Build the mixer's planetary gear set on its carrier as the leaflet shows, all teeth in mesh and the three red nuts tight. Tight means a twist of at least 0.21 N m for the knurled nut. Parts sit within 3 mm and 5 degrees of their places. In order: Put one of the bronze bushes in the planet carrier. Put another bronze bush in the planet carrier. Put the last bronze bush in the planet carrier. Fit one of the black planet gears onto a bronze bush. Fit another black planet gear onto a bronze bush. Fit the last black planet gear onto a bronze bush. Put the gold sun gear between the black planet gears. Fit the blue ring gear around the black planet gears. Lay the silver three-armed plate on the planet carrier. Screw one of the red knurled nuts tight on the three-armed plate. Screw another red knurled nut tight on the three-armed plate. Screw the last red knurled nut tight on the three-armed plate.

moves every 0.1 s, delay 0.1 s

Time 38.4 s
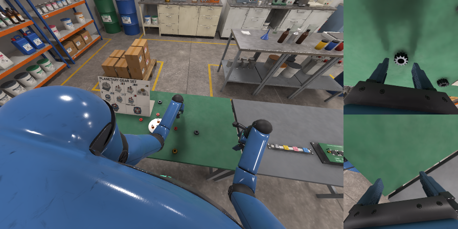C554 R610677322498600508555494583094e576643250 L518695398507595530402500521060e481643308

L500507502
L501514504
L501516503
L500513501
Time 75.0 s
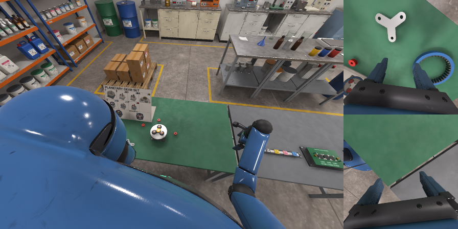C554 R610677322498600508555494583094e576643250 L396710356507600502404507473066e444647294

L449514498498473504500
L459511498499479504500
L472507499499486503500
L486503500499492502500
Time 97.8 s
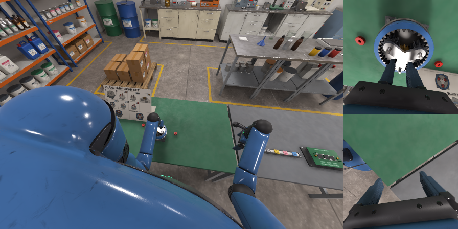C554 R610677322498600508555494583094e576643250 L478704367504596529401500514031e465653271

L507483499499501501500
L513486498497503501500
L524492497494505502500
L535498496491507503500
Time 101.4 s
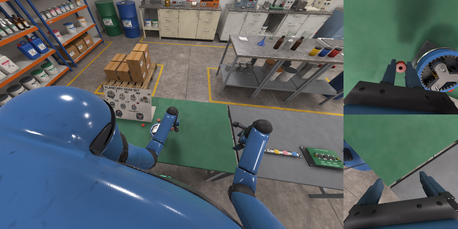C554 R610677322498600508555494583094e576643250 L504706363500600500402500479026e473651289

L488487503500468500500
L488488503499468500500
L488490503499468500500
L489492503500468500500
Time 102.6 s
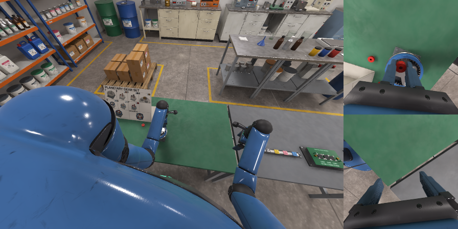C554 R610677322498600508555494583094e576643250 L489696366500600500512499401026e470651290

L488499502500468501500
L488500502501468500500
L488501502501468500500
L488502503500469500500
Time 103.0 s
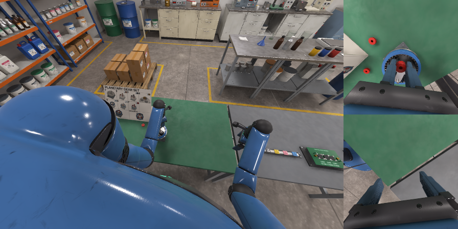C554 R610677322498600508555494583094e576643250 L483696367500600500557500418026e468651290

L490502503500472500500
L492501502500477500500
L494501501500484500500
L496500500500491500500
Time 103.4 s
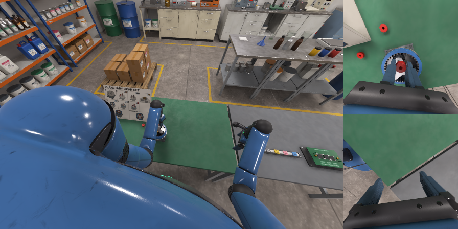C554 R610677322498600508555494583094e576643250 L479697369500600500586500449026e468651290

L499500499500496500500
L500500499
hold
hold
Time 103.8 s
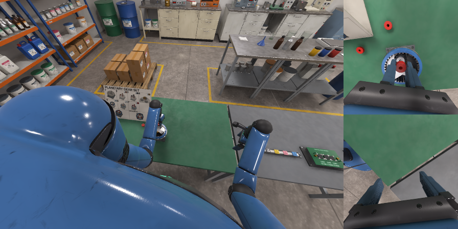C554 R610677322498600508555494583094e576643250 L478697369500600500590500457026e467651290

L500504500
L500508500
L500509500
L500508500
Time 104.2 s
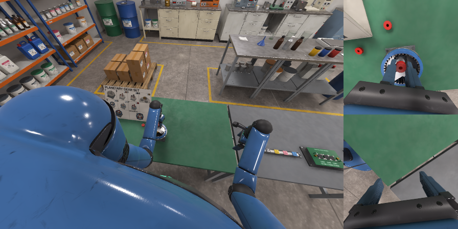C554 R610677322498600508555494583094e576643250 L478700369500600500590500456026e467651290

L500505500
hold
hold
hold
L500501500500504500500
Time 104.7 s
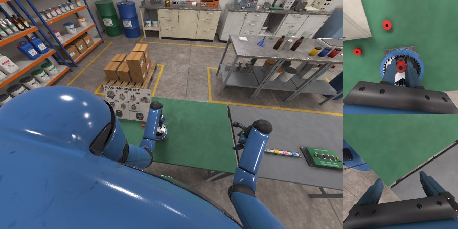C554 R610677322498600508555494583094e576643250 L478701369500600500590500456026e467651290

L500500500500523500500
L500500500500544500500
L500500500500553500500
L500500500500555500500
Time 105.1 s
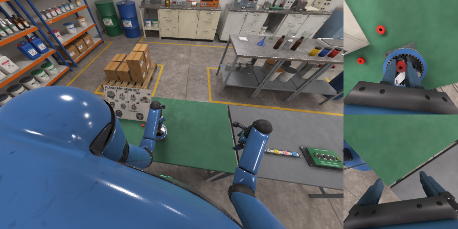C554 R610677322498600508555494583094e576643250 L478701369500600500570500429026e467651290

L500500500500555500500
L499500500500555500500
L499500500500556500500
L500500500500556500500
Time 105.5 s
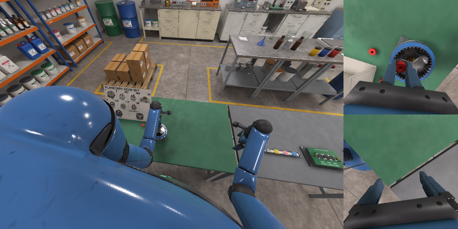C554 R610677322498600508555494583094e576643250 L478701369500600500495500400026e467651290

L500500500500555500500
L500500500500555500500
L500500500500555500500
L500500500500555500500
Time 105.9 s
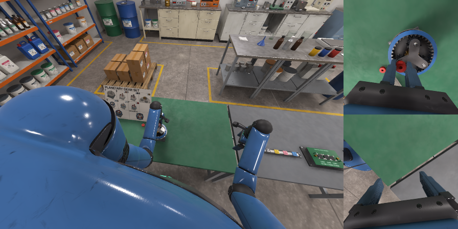C554 R610677322498600508555494583094e576643250 L478701369500600500422500437026e467651290

L500500500500555500500
L500500500500555500500
L500500500500555500500
L500500500500556500500
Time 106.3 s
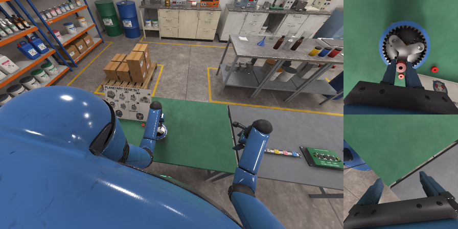C554 R610677322498600508555494583094e576643250 L478701369500600500401500516026e467651290

L500500500500556500500
L500500500500555500500
L500500500500555500500
L500500500500555500500
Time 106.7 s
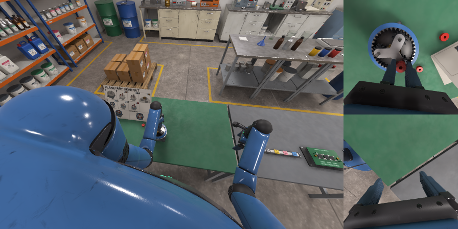C554 R610677322498600508555494583094e576643250 L478701369500600500446500584026e467651290

L500500500500555500500
L500500500500555500500
L500500500500555500500
L500500500500555500500
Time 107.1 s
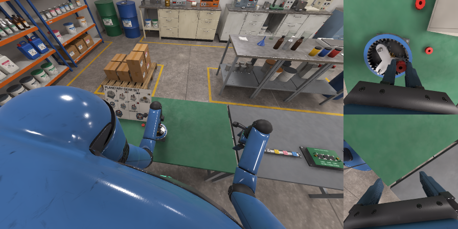C554 R610677322498600508555494583094e576643250 L478701369500600500526500597026e467651290

L500499500500555500500
L500499500500553500500
L500499500500544500500
L500499500500532500515
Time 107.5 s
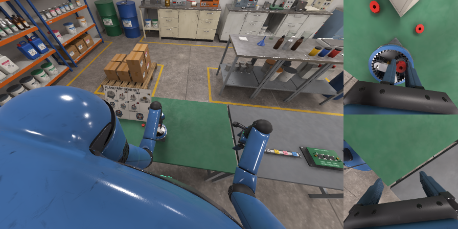C554 R610677322498600508555494583094e576643250 L478701369500600500589500546026e467651290

L500499500500518500508
hold
hold
hold
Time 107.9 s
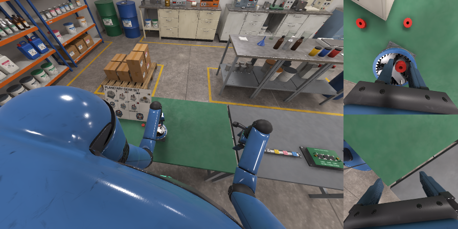C554 R610677322498600508555494583094e576643250 L478701369500600500599500517041e467651290

hold
L500500500500496500500
L500500500500477500500
L500500500500456500500
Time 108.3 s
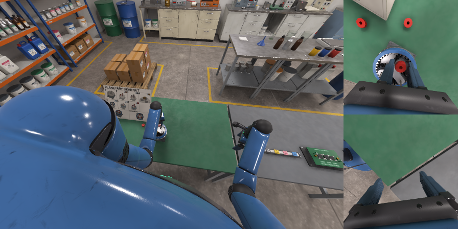C554 R610677322498600508555494583094e576643250 L478701369500600500598500520034e467651290

L500500500500446500500
L500500500500445500500
L500500499500445500500
L500500499500445500500
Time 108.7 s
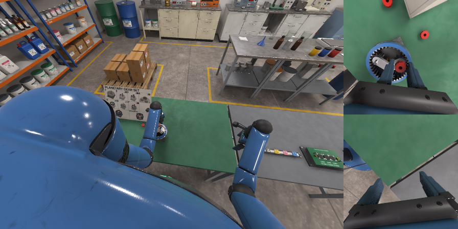C554 R610677322498600508555494583094e576643250 L478701369500600500559500581034e467651290

L500499500500445500500
L500499500500445500500
L500500500500445500500
L500500500500445500500
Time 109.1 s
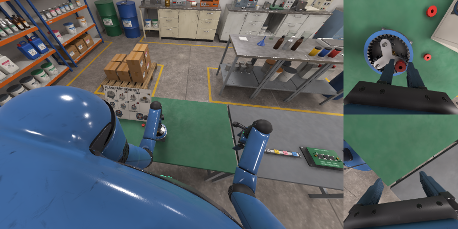C554 R610677322498600508555494583094e576643250 L478701369500600500480500598034e467651290

L500500500500445500500
L500500500500445500500
L500500500500444500500
L500499500500444500500
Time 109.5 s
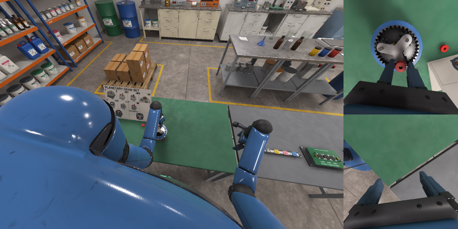C554 R610677322498600508555494583094e576643250 L478701369500600500414500551034e467651290

L500499499500445500500
L499500499500445500500
L499500499500445500500
L500500500500445500500
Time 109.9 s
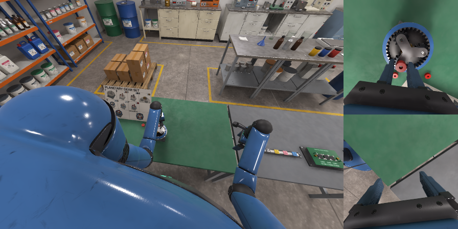C554 R610677322498600508555494583094e576643250 L478701369500600500405500469034e467651290

L500500500500445500500
L500499500501445500500
L500499500501445500500
L500500500500445500500
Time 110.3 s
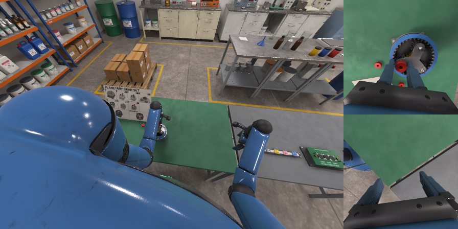C554 R610677322498600508555494583094e576643250 L478701369500600500459500409034e467651290

L500500500500445500500
L500500500500444500500
L500500500500445500500
L500499500500448500500
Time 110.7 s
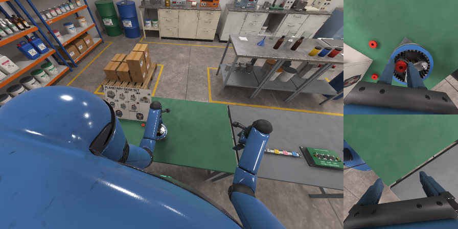C554 R610677322498600508555494583094e576643250 L478701369500600500541500409034e467651290

L500499499500460500500
L500500499500475500500
L500500500500488500500
hold
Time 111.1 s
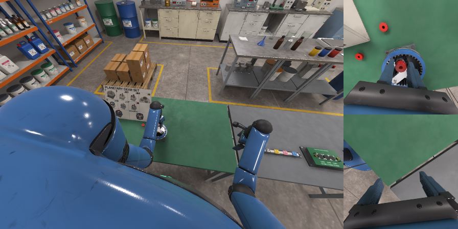C554 R610677322498600508555494583094e576643250 L478701369500600500585500448034e467651290

hold
L500500500500501500488
hold
hold
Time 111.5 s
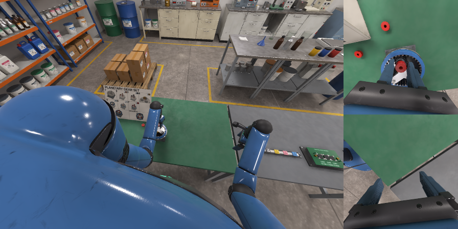C554 R610677322498600508555494583094e576643250 L478701369500600500587500450034e467651290

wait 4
L500500500500500500495
hold
hold
L499500500500523500500
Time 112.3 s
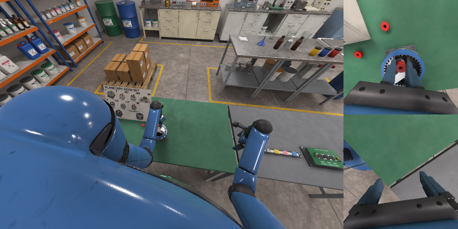C554 R610677322498600508555494583094e576643250 L478701369500600500587500450026e467651290

L499500500500546500500
L499499500500554500500
L499499500500555500500
L499499500500555500500
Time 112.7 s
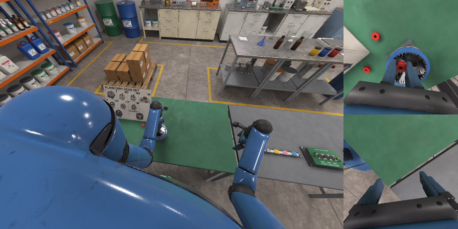C554 R610677322498600508555494583094e575643250 L478701369500600500548500412026e467651290

L499499500500556500500
L499499500500556500500
L499499500500555500500
L499499501500555500500
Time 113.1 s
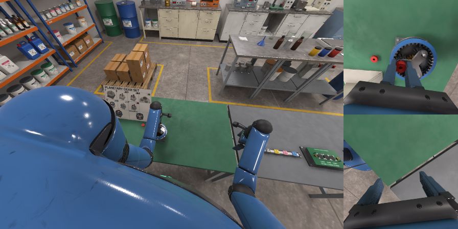C554 R610677322498600508555494583094e575643250 L478701369500600500467500406026e467651290

L499499501500555500500
L499499501500555500500
L499499501500555500500
L500499501500555499500
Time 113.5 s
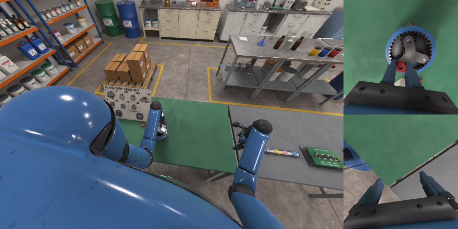C554 R610677322498600508555494583094e575643250 L478701369499600500408499461026e467651290

L500499501500556499500
L500499501500556500500
L500499501500555500500
L500499501500555500500
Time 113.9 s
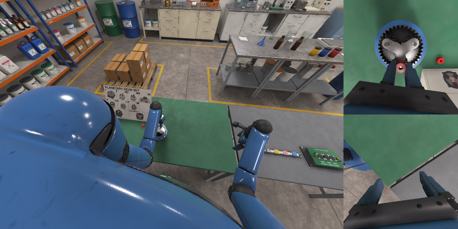C554 R610677322498600508555494583094e576643250 L478701369500600500410500543026e467651290

L500499501500555500500
L500499501500556500500
L500499501500556500500
L501499500500555500500
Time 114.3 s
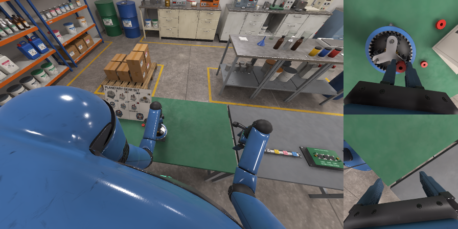C554 R610677322498600508555494583094e576643250 L478701369500600500471500596026e467651290

L501499500500555500500
L501499500500555500500
L501499500500555500500
L500499500500555500500
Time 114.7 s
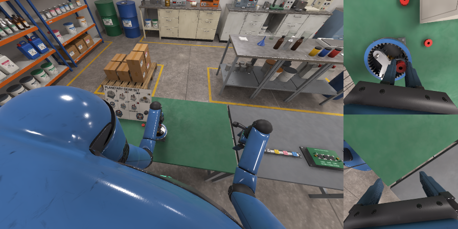C554 R610677322498600508555494583094e576643250 L478701369500600500552500585026e468651290

L500499500500553500500
L500499500500540500500
L500498500500525500515
L500498499500512500508
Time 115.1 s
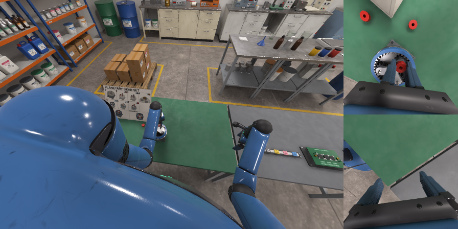C554 R610677322498600508555494583094e576643250 L478702369500600500596500528026e467651290

hold
hold
L500500500500496500500
L500500500500477500500
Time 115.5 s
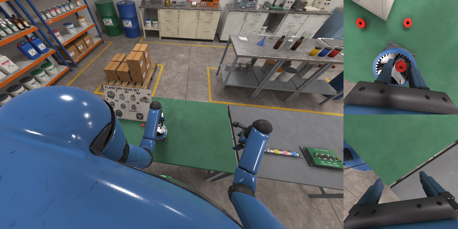C554 R610677322498600508555494583094e576643250 L478701369500600500598500518034e467651290

L500500500500456500500
L500500500500447500500
L500500500500445500500
L500500499500445500500
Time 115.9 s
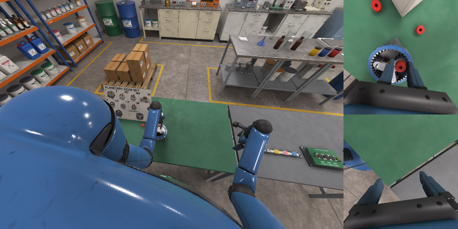C554 R610677322498600508555494583094e576643250 L478701369500600500575500567034e467651290

L500500499500445500500
L500500500500445500500
L500500500500445500500
L500499500500444500500
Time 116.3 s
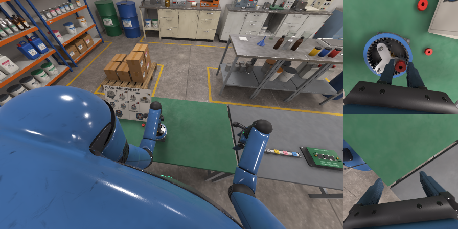C554 R610677322498600508555494583094e576643250 L478701369500600500501500600034e467651290

L500499500500444500500
L500500500500445500500
L500500500500445500500
L500499500500445499500
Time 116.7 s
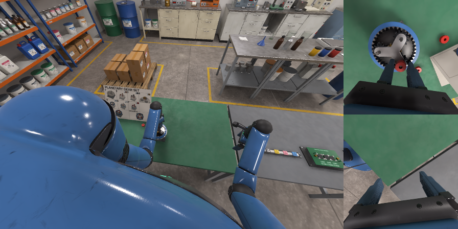C554 R610677322498600508555494583094e576643250 L478701369500600500426499567034e467651290

L500499500500445499500
L499500499500445500500
L500500499500445500500
L500500500500445500500
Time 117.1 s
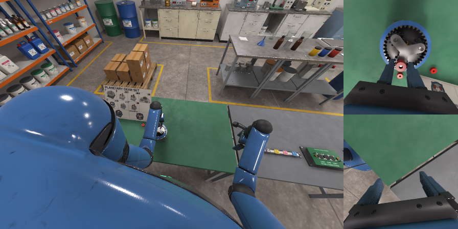C554 R610677322498600508555494583094e576643250 L478701369500600500401500490034e467651290

L500500500500445500500
L500500500500445500500
L500500500500445500500
L500499500500445500500
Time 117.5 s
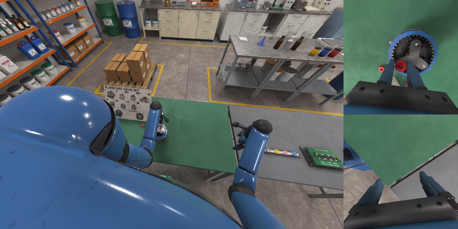C554 R610677322498600508555494583094e576643250 L478701369500600500441500419034e467651290

L500499499500444500500
L500500500500445500500
L500500500500445500500
L500500500501445500500
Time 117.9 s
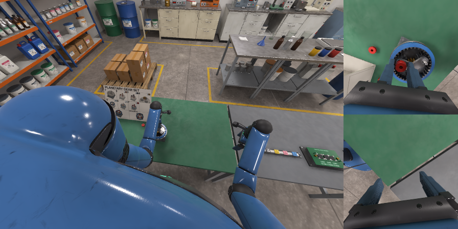C554 R610677322498600508555494583094e576643250 L478701369500600499520500402034e467651290

L500500499501447500500
L500499499500456500500
L500499500500468500500
L500500501500483500500
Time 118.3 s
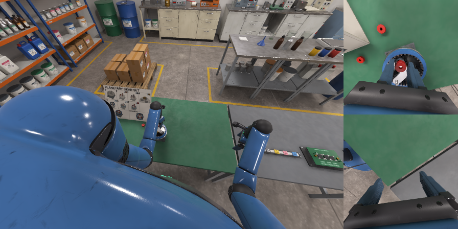C554 R610677322498600508555494583094e576643250 L478701369500600500583500444034e467651290

L500500500
hold
L500500499500500500488
hold
hold
